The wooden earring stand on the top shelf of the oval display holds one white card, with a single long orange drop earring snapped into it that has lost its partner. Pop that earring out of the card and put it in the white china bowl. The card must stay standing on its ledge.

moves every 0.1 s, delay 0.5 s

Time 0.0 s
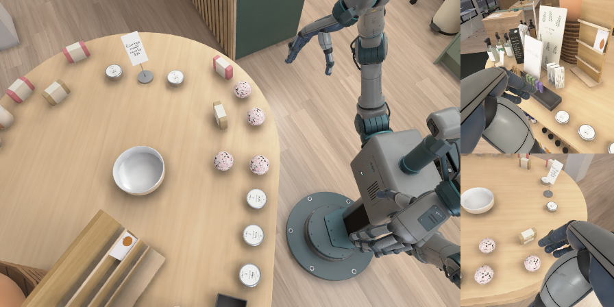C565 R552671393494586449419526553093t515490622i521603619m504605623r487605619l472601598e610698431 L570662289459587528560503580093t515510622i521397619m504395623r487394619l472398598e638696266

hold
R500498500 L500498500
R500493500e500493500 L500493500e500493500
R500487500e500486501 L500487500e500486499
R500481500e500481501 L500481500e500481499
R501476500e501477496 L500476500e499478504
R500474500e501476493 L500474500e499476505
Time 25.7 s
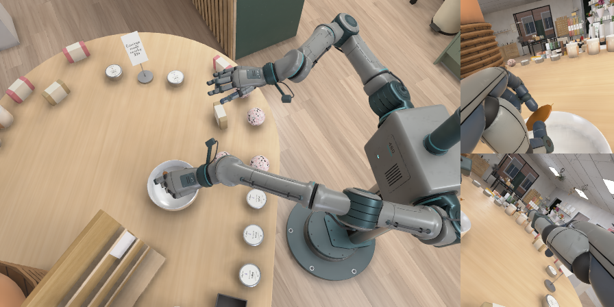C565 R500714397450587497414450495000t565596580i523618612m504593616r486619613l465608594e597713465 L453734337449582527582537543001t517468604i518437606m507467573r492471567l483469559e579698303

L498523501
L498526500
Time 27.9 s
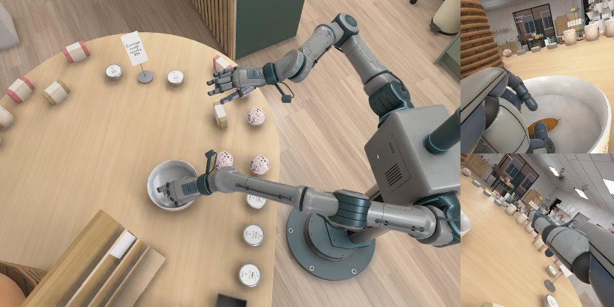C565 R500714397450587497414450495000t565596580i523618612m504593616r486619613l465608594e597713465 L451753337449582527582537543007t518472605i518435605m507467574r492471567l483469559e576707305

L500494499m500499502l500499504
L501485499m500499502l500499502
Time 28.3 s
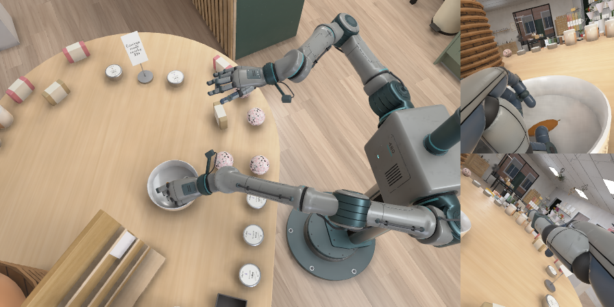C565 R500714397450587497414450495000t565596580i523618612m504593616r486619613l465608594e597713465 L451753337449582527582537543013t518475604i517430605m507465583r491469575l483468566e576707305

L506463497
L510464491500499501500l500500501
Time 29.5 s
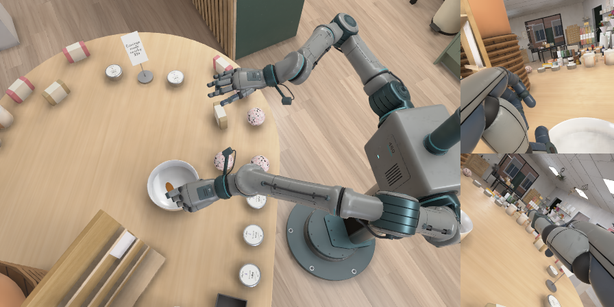C565 R501715393451587497413451496000t565596580i523618612m504593616r486619613l465608594e593711462 L467720320440577523575544549014t518476604i517430605m507463586r491468578l482468570e595673291

R502513447500504496500e471485455 L532476461500495504500
R502512447500504497500e474487451 L532477461500495504500
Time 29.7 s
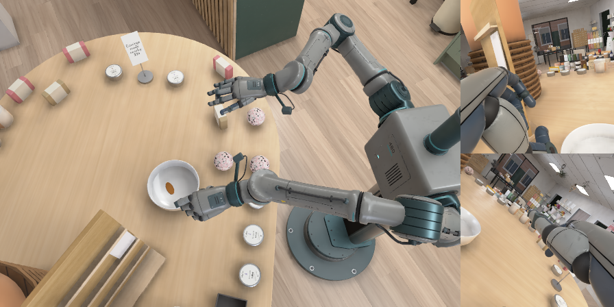C565 R501717384453588499412453499000t565596580i523618612m504593616r486619613l465608594e586708457 L474714312437575521572546552014t518476604i517430605m507463586r491468578l482468570e603667287

R501514451500505497500e479489452 L531478462500496504500
R500517459500504497500e484494457 L529481465500496503500e533505467
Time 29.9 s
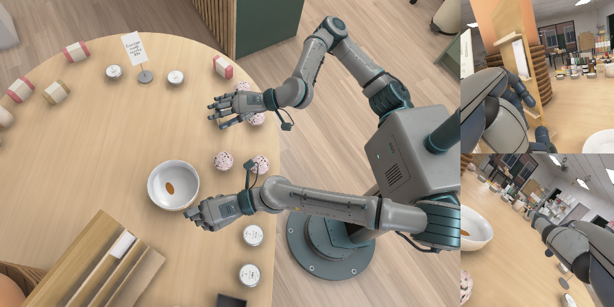C565 R501720373456590500410456502000t565596580i523618612m504593616r486619613l465608594e578704448 L480709304434573519569548555014t518476604i517430605m507463586r491468578l482468570e611663282

R499518465500503497500e488499463 L527482467500496503500e527522444
R497522472500502498500e490504470 L528481465500496504500e524540431
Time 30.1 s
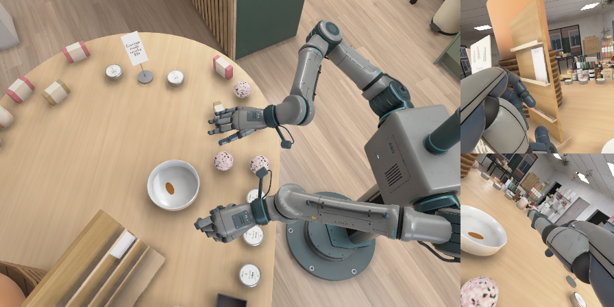C565 R501723361459591502409459505000t565596580i523618612m504593616r486619613l465608594e572701439 L487703296431571517565550557014t518476604i517430605m507463586r491468578l482468570e619660277

R496525477500502499500e492507477 L528481464501496504500e521548436
R495527484e493510484 L522485471501497503500e515540456
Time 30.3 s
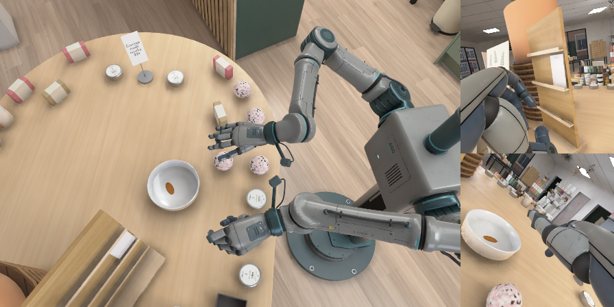C565 R502726350461592503408461508000t565596580i523618612m504593616r486619613l465608594e567699428 L494698287428568514562552559014t518476604i517430605m507463586r491468578l482468570e627659272

R494529490499501499500e494512488 L515489481500498502500e509528474
R493531493e494513489 L507494493e504514488
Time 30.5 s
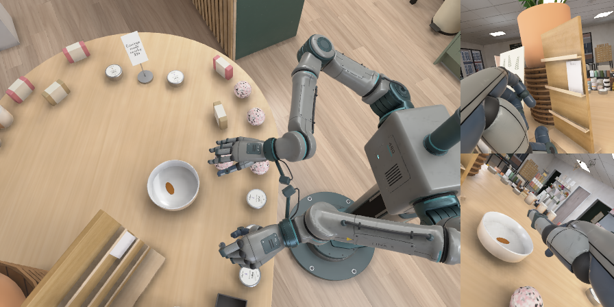C565 R502728343463593504408462511000t565596580i523618612m504593616r486619613l465608594e566698424 L499695282427567513559554560014t518476604i517430605m507463586r491468578l482468570e631660268

R493530493e495513489 L501498499e500504497
R493526494500500500500e496512491 Le499500500
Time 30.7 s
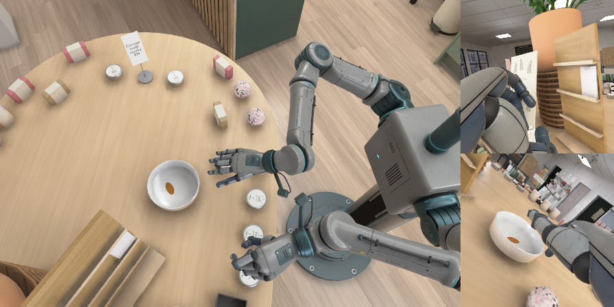C565 R501734336465593505407464513000t565596580i523618612m504593616r486619613l465608594e562700414 L507689272424564510555556563014t518476604i517430605m507463586r491468578l482468570e638673247

R495521494
R498511496
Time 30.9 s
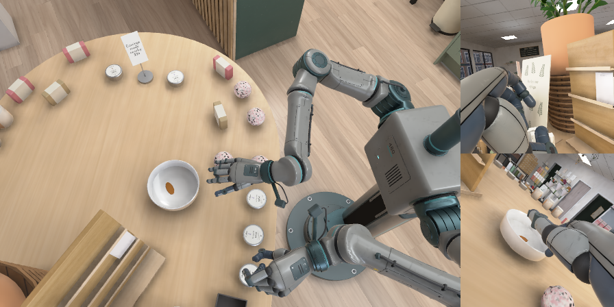C565 R500740332465594506407465514000t565596580i523618612m504593616r486619613l465608594e561702411 L511686266422562509552556564014t518476604i517430605m507463586r491468578l482468570e641680241

R500503499500500500500
hold
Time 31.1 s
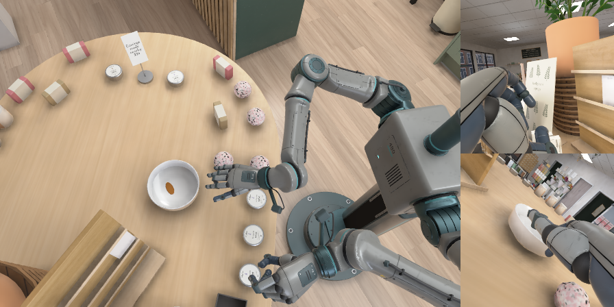C565 R498747331466594505407466515000t565596580i523618612m504593616r486619613l465608594e560705409 L513685266422562509552557564014t518476604i517430605m507463586r491468578l482468570e641681240

hold
R495500500
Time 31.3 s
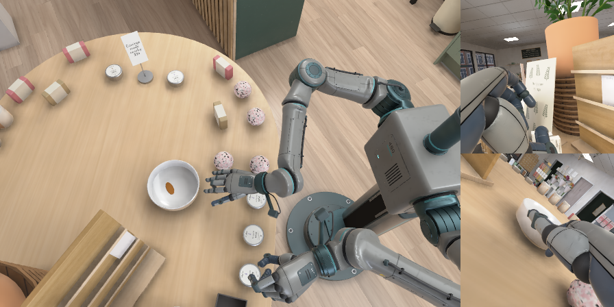C565 R497752330466594505407466514000t565596580i523618612m504593616r486619613l465608594e559707407 L512685266422562509552557564014t518476604i517430605m507463586r491468578l482468570e641681240

R491500500
R489500501
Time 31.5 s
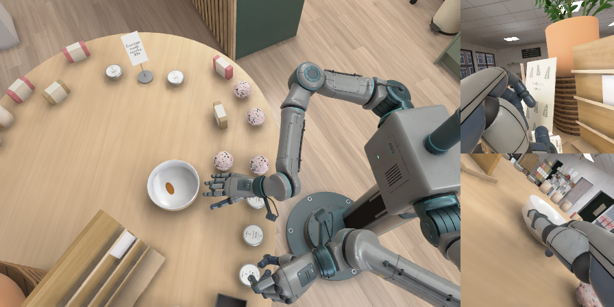C565 R497754329466594505407466514000t565596580i523618612m504593616r486619613l465608594e559707407 L512685265422562509552557564014t518476604i517430605m507463586r491468578l482468570e641681240

R489500501
R485500502
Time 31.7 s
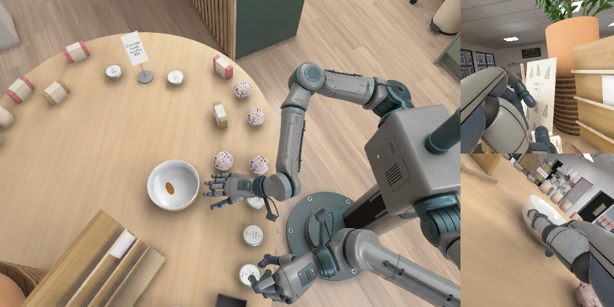C565 R497754329466594505407466515000t565596580i523618612m504593616r486619613l465608594e559707407 L512685266422562509552557564014t518476604i517430605m507463586r491468578l482468570e641681240

R480501503e498506496
R475501503r499501499e498508495
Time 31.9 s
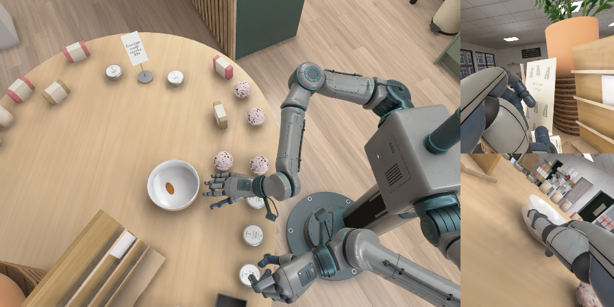C565 R495754329466594506407466515000t565596580i523618612m504593616r486619613l465608594e559708406 L512685265422562509552557564014t518476604i517430605m507463586r491468578l482468570e641681240

R472500503r499504497e498506492
R471500503r499505496e499505492
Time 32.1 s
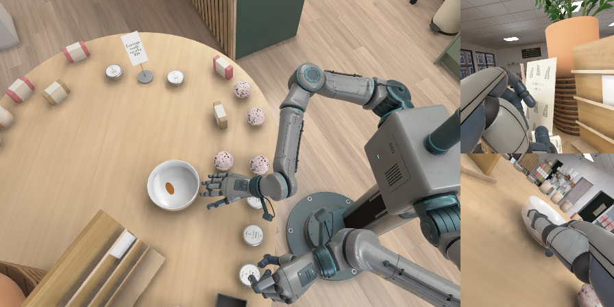C565 R493754329466594506407466514000t565596580i523618612m504593616r486619613l465608594e559708406 L512685265422562509552557564014t518476604i517430605m507463586r491468578l482468570e641681240

R472500504e498507491 L500500500
R473500504r500502499
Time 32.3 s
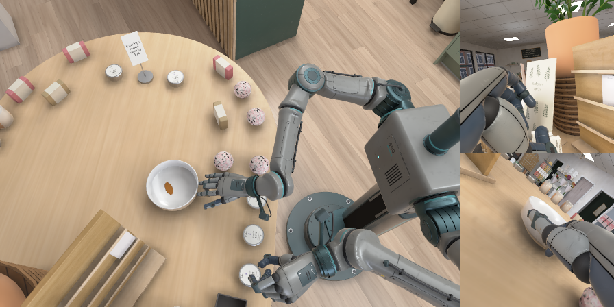C565 R490754330466594506407466515000t565596580i523618612m504593616r486618613l465608594e559709405 L513685265422562509552557564014t518476604i517430605m507463586r491468578l482468570e641681240

R472500504r501499501
R472500503r502494505
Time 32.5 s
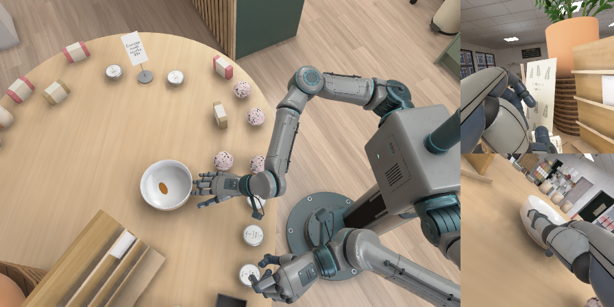C565 R484754330466594506407466515000t565596580i523618612m504593616r486619613l465608594e558710404 L512685265422562509552557564014t518476604i517430605m507463586r491468578l482468570e641681240

R473500503r501496503
R475500503r500499501
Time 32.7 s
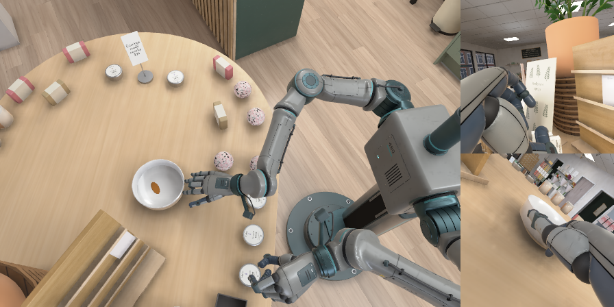C565 R478754331467594506407466515000t565596580i523618612m504593616r485621611l465608594e558712401 L512685265422562509552557564014t518476604i517430605m507463586r491468578l482468570e641681240

R479500503i500502499
R487500502i500504497
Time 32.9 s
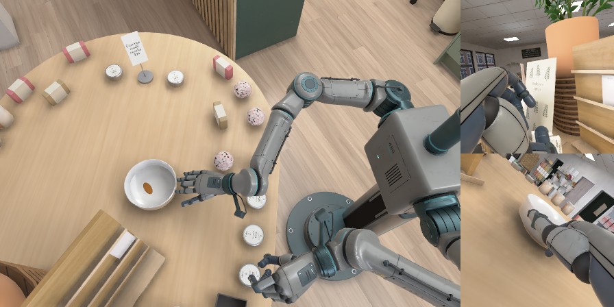C565 R472754332467594506407466515000t565596580i523617613m504593616r485622610l465608594e558713399 L512685266422562508552557564014t518476604i517430605m507463586r491468578l482468570e641681240

Ri500505496
Ri500505496
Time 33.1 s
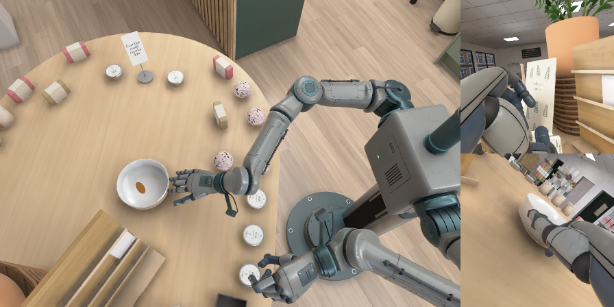C565 R466754332467594506407466514000t565596580i523617613m504593616r486619613l465608594e558714395 L512685265422562508552557564014t518476604i517430605m507463586r491468578l482468570e641681240

hold
R500500500i500500499
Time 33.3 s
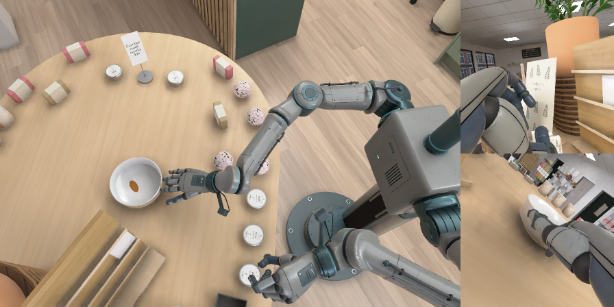C565 R462754333467594506407466514000t565596580i523617613m504593616r486618613l465608594e558714394 L512685265422562508552557564014t518476604i517430605m507463586r491468578l482468570e641681240

R499500500i500496503
R497500500i500493505
